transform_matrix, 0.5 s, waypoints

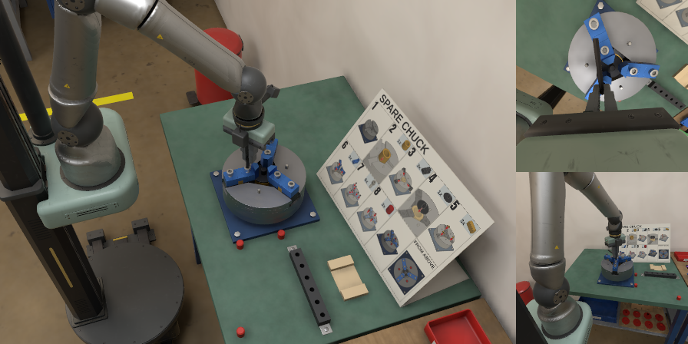R 408 -176 175, 2 0 -100, 63 -78 1, 8. Base. Camera 155 -968 1140, 21 59 -78, 95 -31 1
matrix: 0.778 0.628 0.017 0.408 0.628 -0.778 0.004 -0.176 0.015 0.008 -1.000 0.175; gripper: 0.008
base: 0.000 0.000 0.000

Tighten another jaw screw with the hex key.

matrix: 0.778 0.628 0.016 0.408 0.628 -0.778 0.004 -0.176 0.016 0.007 -1.000 0.165; gripper: 0.000
base: 0.000 0.001 0.000
